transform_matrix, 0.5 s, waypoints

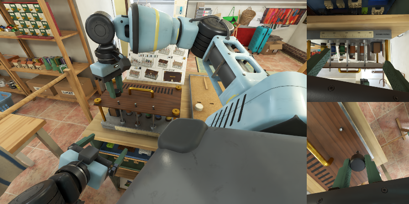R 493 -306 1050, 0 0 -100, -8 100 0, 28. L 411 -170 954, 33 -83 -45, 94 26 20, 110. Base. Head -55 40. Camera 161 -70 1324, 44 -63 -64, -82 -57 0
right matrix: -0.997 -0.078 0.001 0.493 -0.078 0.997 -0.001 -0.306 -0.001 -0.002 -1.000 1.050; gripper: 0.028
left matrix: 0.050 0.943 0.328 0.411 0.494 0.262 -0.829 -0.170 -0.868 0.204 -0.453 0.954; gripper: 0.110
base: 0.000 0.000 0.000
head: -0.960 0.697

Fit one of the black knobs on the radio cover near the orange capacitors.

right matrix: -0.996 -0.087 0.003 0.494 -0.087 0.996 0.001 -0.306 -0.003 0.001 -1.000 1.027; gripper: 0.021
left matrix: 0.037 0.943 0.331 0.412 0.499 0.269 -0.824 -0.169 -0.866 0.195 -0.460 0.955
head: -0.958 0.697
